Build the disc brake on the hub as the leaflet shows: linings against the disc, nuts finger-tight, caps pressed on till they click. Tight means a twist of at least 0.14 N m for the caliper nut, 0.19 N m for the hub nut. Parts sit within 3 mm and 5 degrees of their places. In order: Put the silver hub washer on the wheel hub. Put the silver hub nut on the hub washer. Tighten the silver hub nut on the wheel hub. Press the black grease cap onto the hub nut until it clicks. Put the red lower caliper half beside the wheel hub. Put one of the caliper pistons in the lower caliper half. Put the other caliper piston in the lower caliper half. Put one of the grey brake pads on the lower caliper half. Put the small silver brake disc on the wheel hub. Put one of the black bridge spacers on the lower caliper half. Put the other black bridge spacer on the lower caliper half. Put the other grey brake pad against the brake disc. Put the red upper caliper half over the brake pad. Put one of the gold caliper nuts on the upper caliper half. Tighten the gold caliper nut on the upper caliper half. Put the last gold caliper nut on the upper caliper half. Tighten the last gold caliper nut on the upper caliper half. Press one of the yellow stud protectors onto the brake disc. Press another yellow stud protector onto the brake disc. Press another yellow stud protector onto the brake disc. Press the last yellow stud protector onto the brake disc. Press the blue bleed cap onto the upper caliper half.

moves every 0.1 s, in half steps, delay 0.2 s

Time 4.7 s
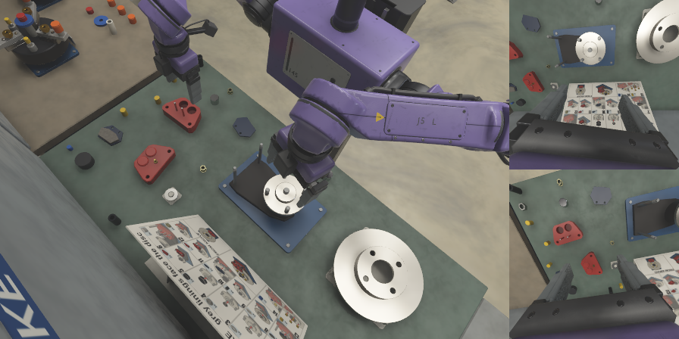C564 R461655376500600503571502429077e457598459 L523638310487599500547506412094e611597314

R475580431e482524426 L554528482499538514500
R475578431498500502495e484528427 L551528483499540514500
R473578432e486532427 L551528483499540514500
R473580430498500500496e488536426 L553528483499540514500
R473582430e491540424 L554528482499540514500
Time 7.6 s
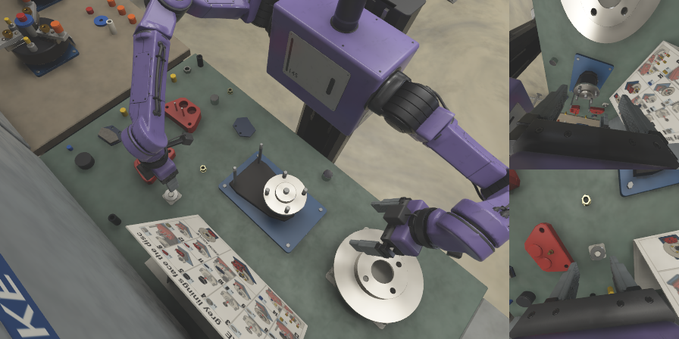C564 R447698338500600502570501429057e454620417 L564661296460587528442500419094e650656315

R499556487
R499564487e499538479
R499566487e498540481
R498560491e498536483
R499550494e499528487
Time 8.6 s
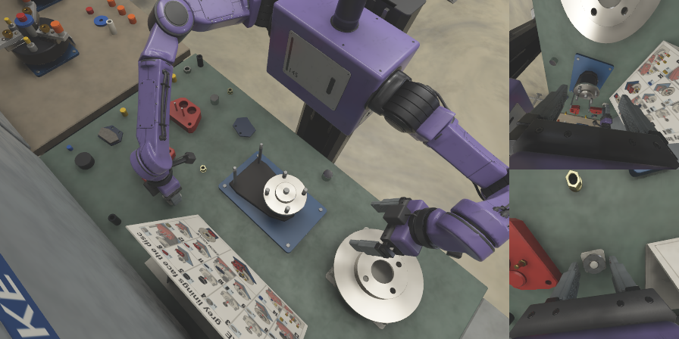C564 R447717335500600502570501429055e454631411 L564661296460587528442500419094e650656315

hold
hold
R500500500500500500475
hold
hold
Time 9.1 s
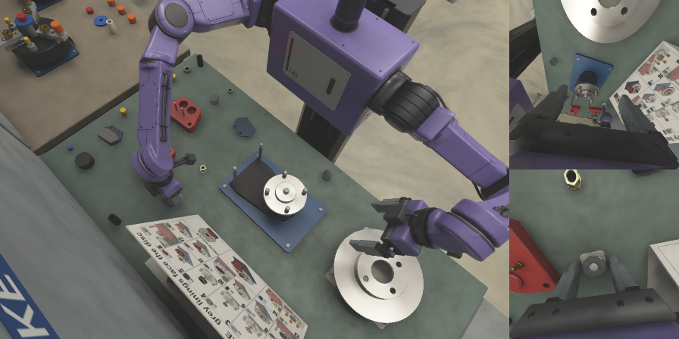C564 R447718335500600502570501429039e454631411 L564661296460587528442500419094e650656315

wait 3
R500496502
R500490502
R500478502
R502466502500498502500
R507450504500494502500
R518434504500490500500
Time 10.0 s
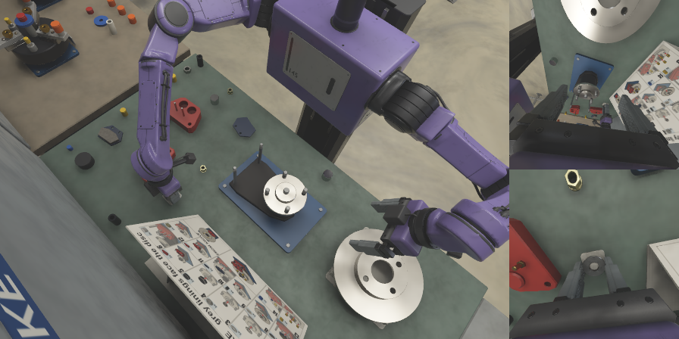C564 R447716335500600502570501429039e454629412 L564661296460587528442500419094e650656315

R527420506500482500500e501460521
R536410506500476500500e501458521
R541408507502470500500
R548408505502466498500
R554420504502464498500
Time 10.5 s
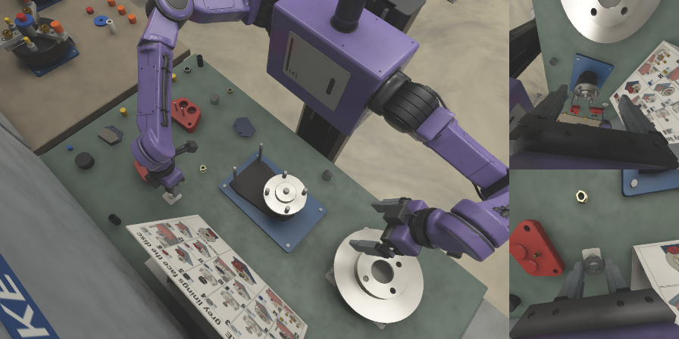C564 R451701336499600501578501437039e454621416 L564661296460587528442500419094e650656315

R561432502500462500500
R566448499500460500500
R569460495500458500500e511486496
R571468496502456500500e510494490
R573474496502456500500
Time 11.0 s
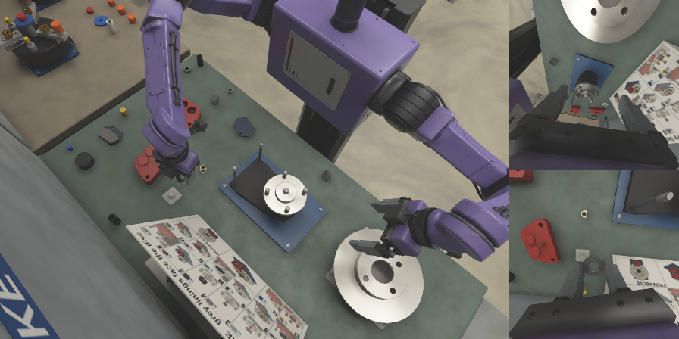C564 R463686337499600501592502460039e457614417 L564661296460587528442500419094e650656315

R573476494500456500500
R574478492500458498500
R576478493500458498500
R575478495500458500500
R575478495500458500500
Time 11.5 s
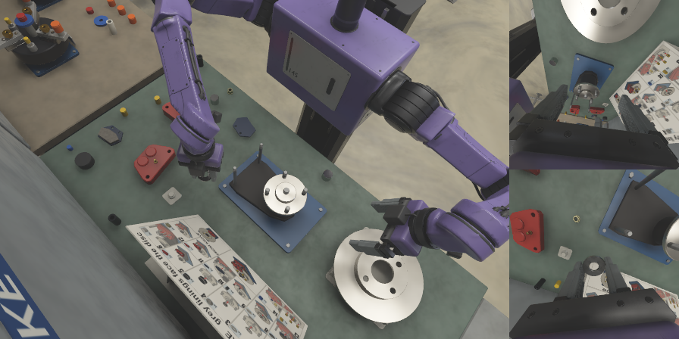C564 R478681335498600501600502491039e460612414 L564661296460587528442500419094e650656315

R575480495500458500500e519500478
R577484493500456500500e520504474
R582490490500456500500e524506469
R585496489500456500500e528508466
R589502488500458498500e531510462
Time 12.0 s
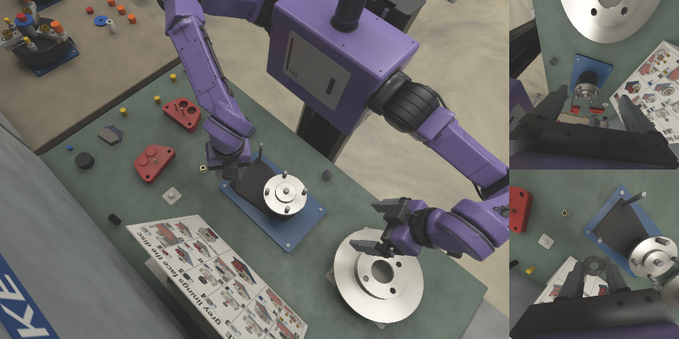C564 R493677334498600501598502522039e464612409 L564661296460587528442500419094e650656315

R591504490500458498500e533510463
R591506490500458500500e536512461
R591508490500458500500
R589510490500458500500
R580514490500464500500
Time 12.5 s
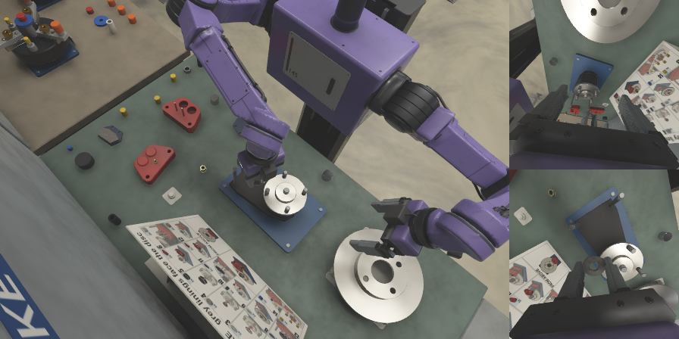C564 R512677331498600500586502551039e472614401 L564661296460587528442500419094e650656315

R566518491498470500500
R545526492498478500500
R526528496
R511526498500494498500
R502518498e497516493
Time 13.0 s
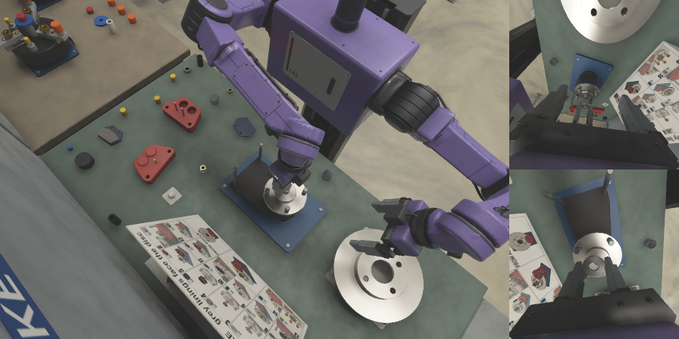C564 R526681329497600500572502569039e478617395 L564661296460587528442500419094e650656315

hold
R500504500
hold
hold
R500502500
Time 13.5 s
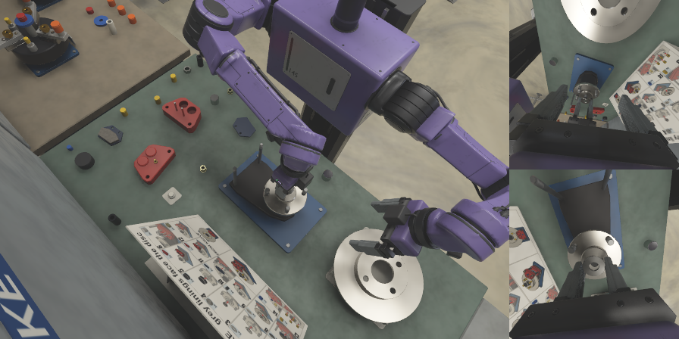C564 R526684328498600500571501570039e478619394 L564661296460587528442500419094e650656315

R502504500
R502510500
R502514500
R502520500
R502524500
R502524500
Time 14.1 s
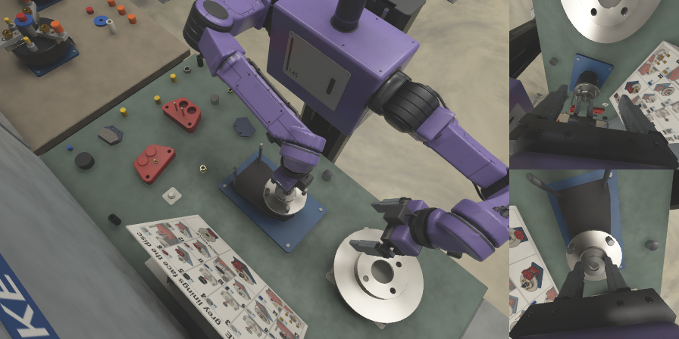C564 R527686328498600500571501570039e478620394 L564661296460587528442500419094e650656315

R500522502
R498514502
R498508502
hold
hold
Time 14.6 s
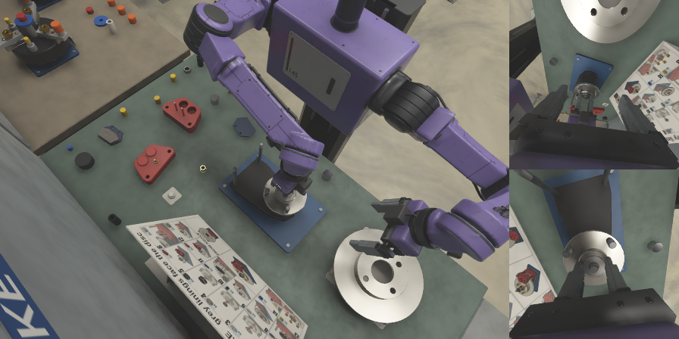C564 R527690328498600500571501570039e478621393 L564661296460587528442500419094e650656315

hold
R500506502500500502514
R500506502500500502510
hold
hold
R500502502
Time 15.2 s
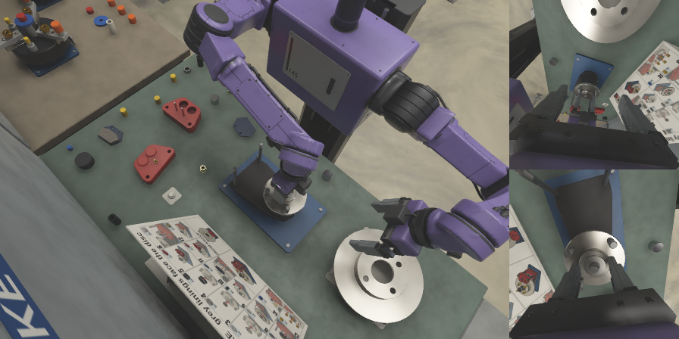C564 R527690328498600500571502570048e478621393 L564661296460587528442500419094e650656315

R500496502
R498482502
R497462503e496486507
R492446508500504500500e493478515
R486442517500508500500
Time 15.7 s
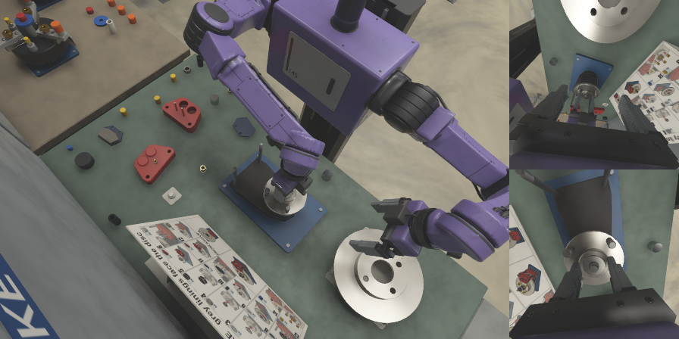C564 R527687328497600500571502570049e478620394 L564661296460587528442500419094e650656315

R481452518500510500500
R487470513
hold
hold
hold
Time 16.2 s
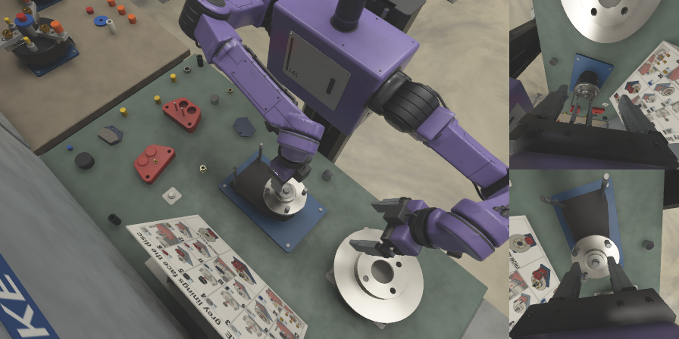C564 R524679331498600499574502567049e476615398 L564661296460587528442500419094e650656315

R497498505500504500500
R489498514500508500500
R477496528500516500500
R464494541500524500500e465482537
R453490555500534498500e453476553
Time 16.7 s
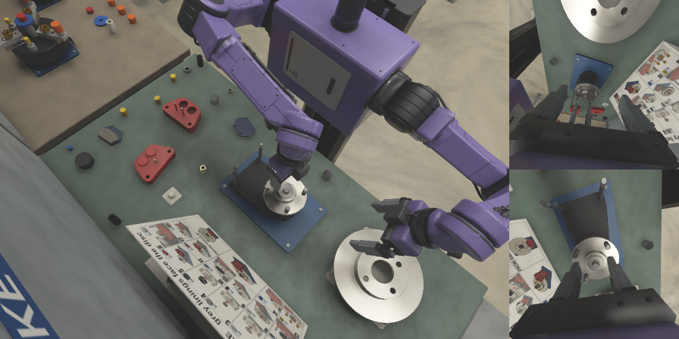C564 R523679333497600500577502564049e475614399 L564661296460587528442500419094e650656315

R444488565500540498500e448472564
R438488572500542500500e450468575
R437490576500544500500e453468579
R435492577502544500500e454472584
R433494579502544498500e455476588
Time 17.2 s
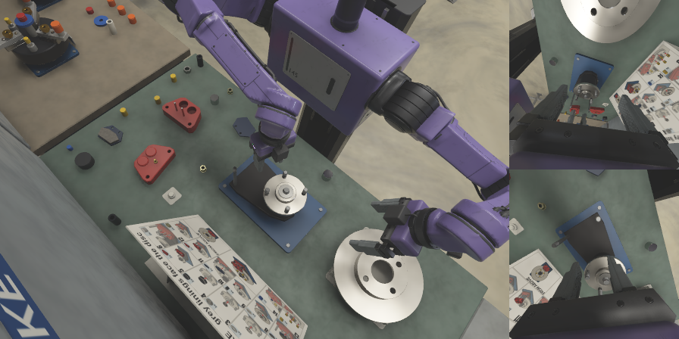C564 R512677346498600499591502541049e464608413 L564661296460587528442500419094e650656315

R430500582502542498500e458482593
R427506584502542500500e459490597
R426510588502542500500e463496600
R426512588502542500500e466500603
R426514588502540500500e469506608
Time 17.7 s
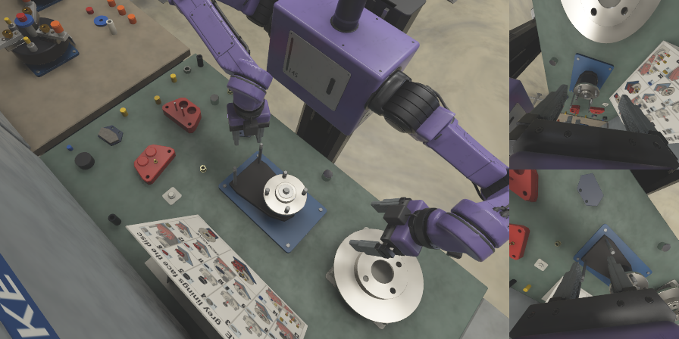C564 R498677363499600500599501511049e455605433 L564661296460587528442500419094e650656315

R426516588502540500503e473514609
R424516589502540500500e476522613
R422516589502542500497e481530617
R422514589502542500500e488536616
R424512587502540500500e492542615
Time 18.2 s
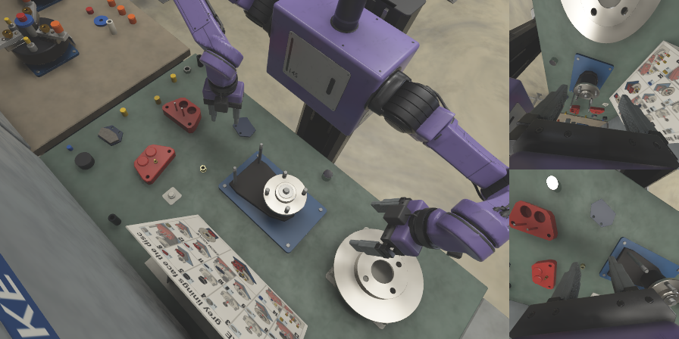C564 R483680382499600501598501482052e450608456 L564661296460587528442500419094e650656315

R425512585502540500500e498552615
R424512587502540500500e503564613
R422512589502542500500e509580613
R422512589502542500500
R424514591502540500500
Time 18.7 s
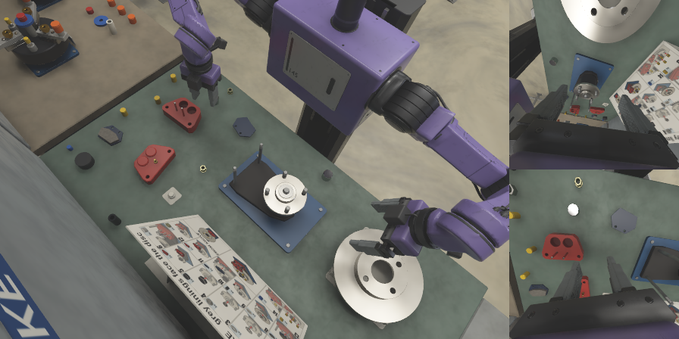C564 R468682400500600501589500454047e450620481 L564661296460587528442500419094e650656315

R428516590502540500503
R436520592502540502500
R442526593503542503495e548652568
R455530598503542503500e566648560
R465534607504544501500e584628556
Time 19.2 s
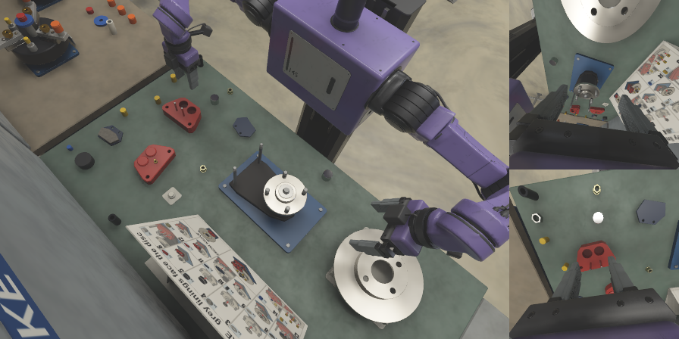C564 R454686418501600500571500430045e456649501 L564661296460587528442500419094e650656315

R472532613504544501500e600602558
R475534615504544501500e609568560
R480534614504542501500e614540559
R483540609504538501503e613524553
R485546599504530501500e605518543
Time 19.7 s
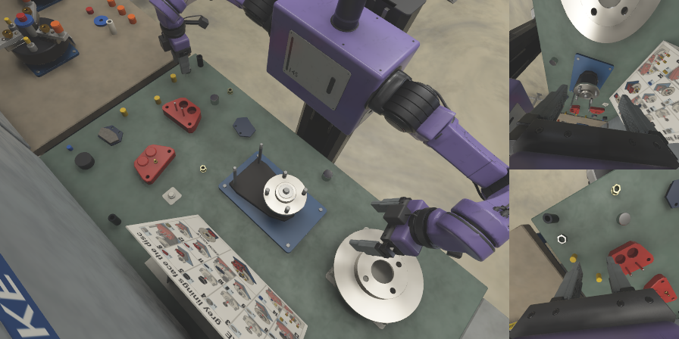C564 R448693440501600500547499412045e477670512 L564661296460587528442500419094e650656315

R490554586504522501496e596516530
R495556567e579514520
R497552549502506500500e563510512
R499540533e543506508
R501530521e530502505
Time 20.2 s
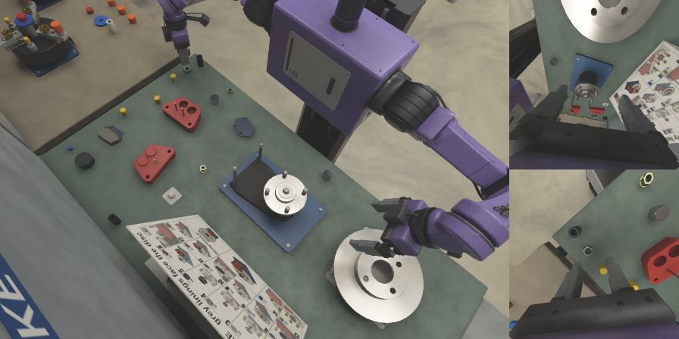C564 R447703456501600501533501406045e496674519 L564661296460587528442500419094e650656315

hold
hold
hold
hold
R500506500500502500503
